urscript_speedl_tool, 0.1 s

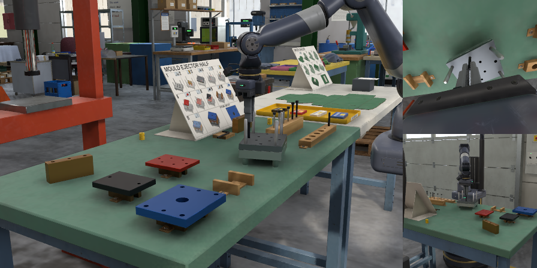R 144 272 1339, 1 100 0, 45 0 89, 7. Base. Camera 1252, 0 23 97, 100 1 0

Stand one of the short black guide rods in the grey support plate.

speedl(in_tool([0.000, 0.002, 0.042, 0.00, 0.00, 0.00]), a=5)
rq_move(255)
set_base([0.000, 0.000, 0.00])
